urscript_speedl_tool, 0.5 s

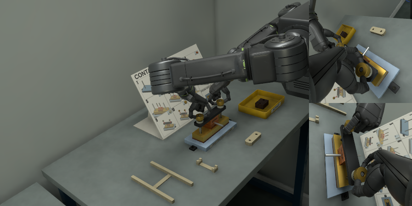R 193 718 1254, 14 99 0, -99 14 -2, 16, tips 13 19 91, 15 57 92, 5 38 53, -9 36 47, -18 35 43. L 93 716 1159, -12 99 -6, -86 -13 -49, 15, tips 13 -20 91, 25 -57 92, 5 -38 53, -9 -36 47, -18 -35 42. Base. Camera 832, -5 48 88, 99 11 0

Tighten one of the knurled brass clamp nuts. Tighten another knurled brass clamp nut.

speedl(in_tool([0.000, 0.000, -0.001, 0.00, 0.00, -0.01]), a=5) # right
rq_move(198) # right
set_thumb([-0.006, -0.027, 0.011]) # right
set_index([-0.003, 0.028, 0.011]) # right
set_middle([0.000, 0.000, 0.000]) # right
set_ring([0.000, 0.000, 0.000]) # right
set_little([0.000, 0.000, 0.000]) # right
speedl(in_tool([0.001, 0.000, 0.000, 0.00, 0.00, 0.00]), a=5) # left
rq_move(201) # left
set_thumb([-0.006, 0.035, 0.015]) # left
set_index([0.015, -0.037, 0.019]) # left
set_middle([0.000, 0.000, 0.000]) # left
set_ring([0.000, 0.000, 0.000]) # left
set_little([0.000, 0.000, 0.000]) # left
set_base([0.000, 0.000, 0.000])
